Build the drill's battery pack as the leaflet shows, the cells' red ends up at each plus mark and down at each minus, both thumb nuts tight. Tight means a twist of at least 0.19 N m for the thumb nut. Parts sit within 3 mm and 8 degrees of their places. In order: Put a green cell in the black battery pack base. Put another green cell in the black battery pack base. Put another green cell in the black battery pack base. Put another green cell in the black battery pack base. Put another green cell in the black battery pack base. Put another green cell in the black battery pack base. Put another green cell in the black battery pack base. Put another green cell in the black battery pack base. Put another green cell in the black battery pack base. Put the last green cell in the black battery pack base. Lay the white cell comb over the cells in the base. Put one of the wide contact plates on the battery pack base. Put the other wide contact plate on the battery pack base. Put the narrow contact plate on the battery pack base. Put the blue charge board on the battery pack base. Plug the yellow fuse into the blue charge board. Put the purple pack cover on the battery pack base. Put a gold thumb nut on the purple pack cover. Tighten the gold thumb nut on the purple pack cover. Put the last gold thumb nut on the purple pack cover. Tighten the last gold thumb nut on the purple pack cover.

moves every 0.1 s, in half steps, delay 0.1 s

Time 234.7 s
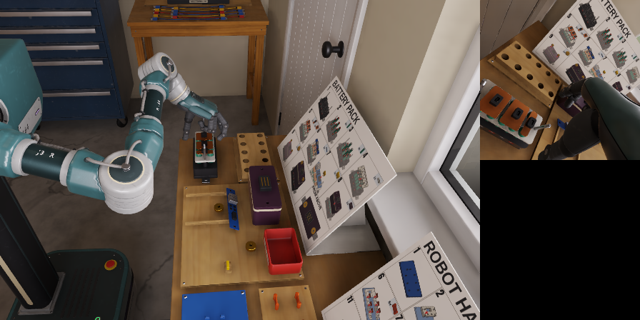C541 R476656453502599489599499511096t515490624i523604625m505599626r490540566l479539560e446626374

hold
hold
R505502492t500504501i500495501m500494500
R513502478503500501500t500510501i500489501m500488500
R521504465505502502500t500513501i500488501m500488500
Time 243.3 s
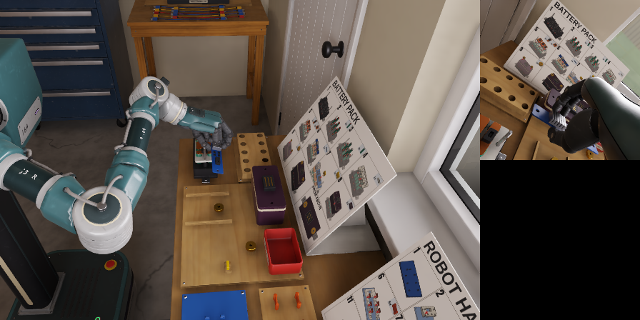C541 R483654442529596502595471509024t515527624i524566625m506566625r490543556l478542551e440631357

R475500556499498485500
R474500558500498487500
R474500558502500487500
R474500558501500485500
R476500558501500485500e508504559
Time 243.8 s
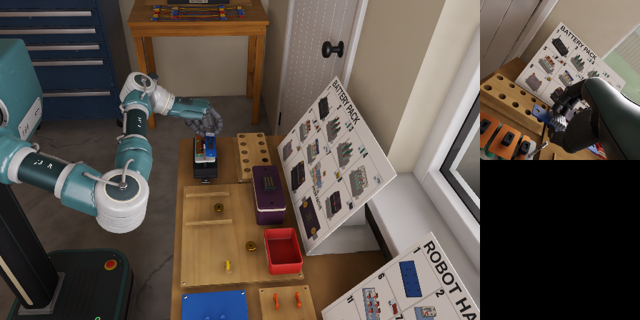C541 R477654458542591503590458510024t515527624i524566625m506566625r490543556l478542551e444633372

R476500558502500487500
R477500555502500487500
R480500550500500487500
R484502538500500489500e502498540
R487504528501500491500
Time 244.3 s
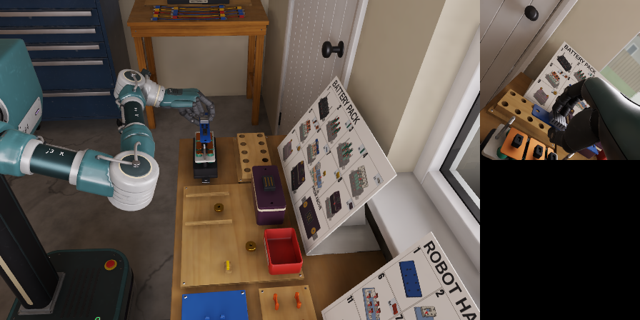C541 R473654471552585504585448509024t515527624i524566625m506566625r490543556l478542551e445634386

R492510520
R493518517
R495522510
R498518505
R500514500
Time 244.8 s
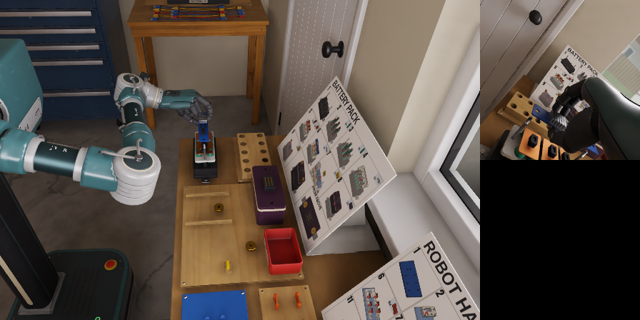C541 R472658475554584504584446509024t515527624i524566625m506566625r490543556l478542551e444636389

R500510500
hold
hold
hold
R496500501500502500500
R496502501499502498500
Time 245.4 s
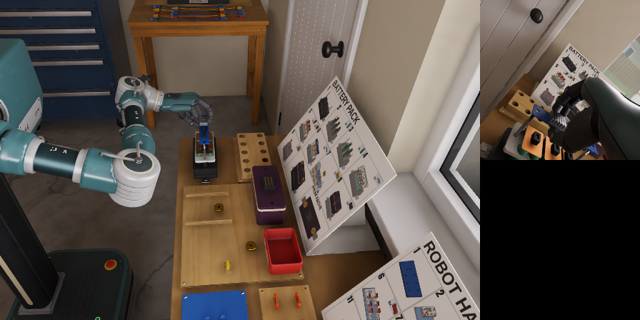C541 R472660474554584504584446509024t515527624i524566625m506566625r490543556l478542551e444637389

R497504503499502498500
R496506501
hold
R498500501
hold
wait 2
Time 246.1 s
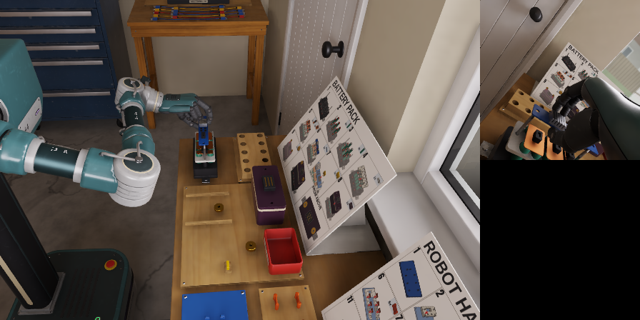C541 R472660475554584503584446508024t515527624i524566625m506566625r490543556l478542551e443638390

R500500500
hold
R500502500
R499502503
R499502503
R498502501
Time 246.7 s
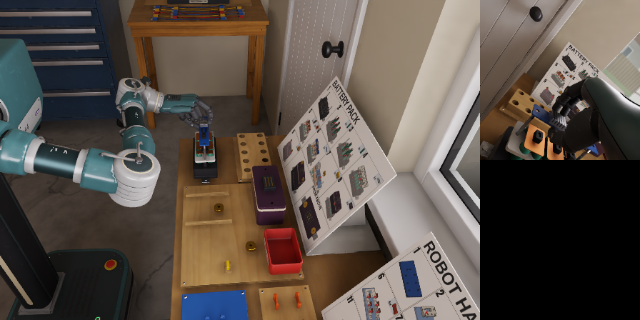C541 R472661475554584503584446508024t515527624i524566625m506566625r490543556l478542551e443638390

R498504501
R498504501
R496504501
R496504501
R498504501
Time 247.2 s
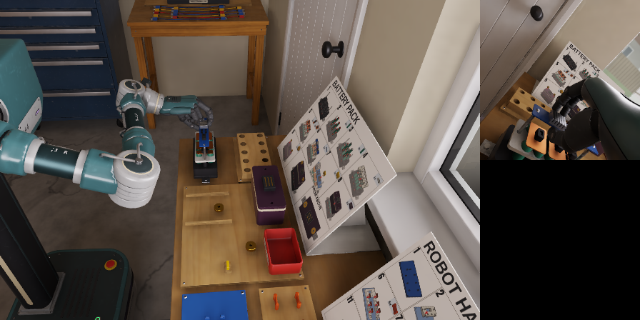C541 R472662475554584503584446508024t515527624i524566625m506566625r490543556l478542551e443639390

R498506501
hold
hold
hold
R499500503501498502500
hold
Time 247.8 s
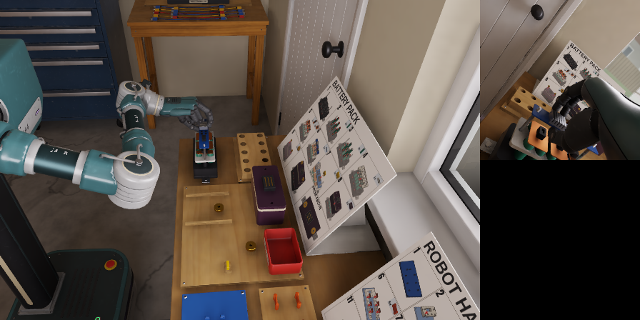C541 R472663475554584503584446508024t515527624i524566625m506566625r490543556l478542551e443639390

R498502501
R498504501
R498504501
R498504501
R498504501e501494502
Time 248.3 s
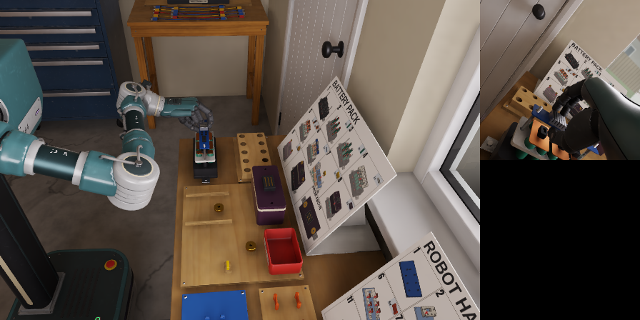C541 R472664475554584504584446509024t515527624i524566625m506566625r490543556l478542551e443640389

R498504501
R498504501
R498500501
hold
hold
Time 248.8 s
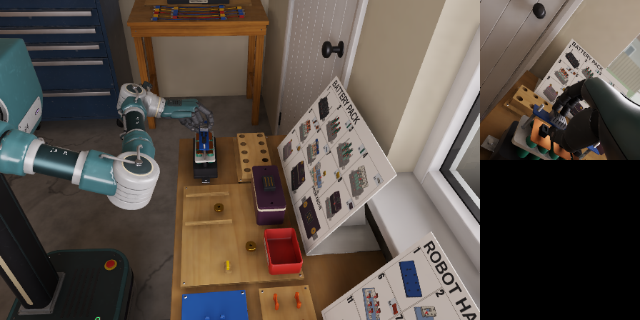C541 R472665475554584504584446509022t515529624i524566625m506566625r490543556l478542551e443639389

hold
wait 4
R496500501499500496500
R496500501500500494500
R496500501502500493500
R496502501502500493500
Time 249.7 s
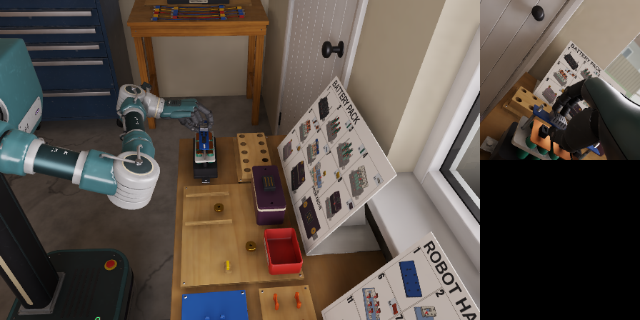C541 R472665475557582504582443508022t515529624i524566625m506566625r490543556l478542551e443640389

R496504501500500494500
R496506501501500496500
hold
R498506501499500498500
R496506501
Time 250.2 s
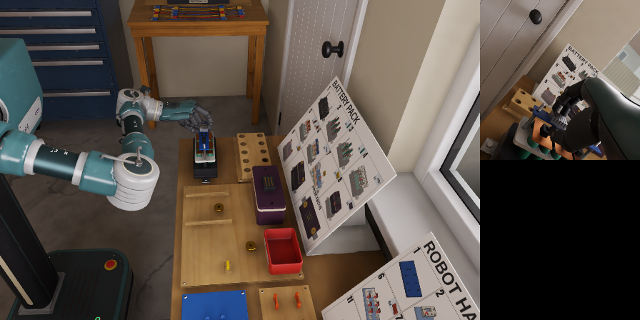C541 R472666475560580504580440508022t514529624i524566625m506566625r490543556l478542551e442640389

R496506501
R498500501
R498496501
hold
hold
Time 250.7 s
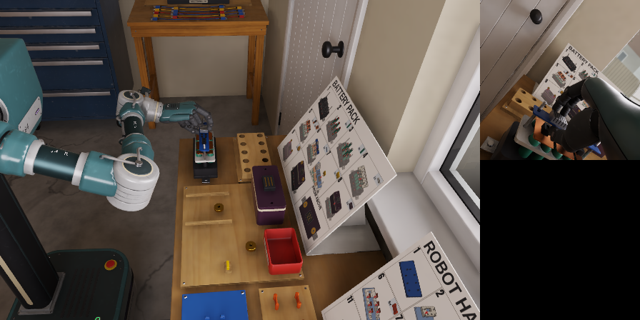C541 R472666475560580504580440508021t514530624i524566625m506566625r490543556l478542551e442641389

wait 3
R496500501
R496502501
R498504501
R498504501t501506498i499494498m501495498
R498506501
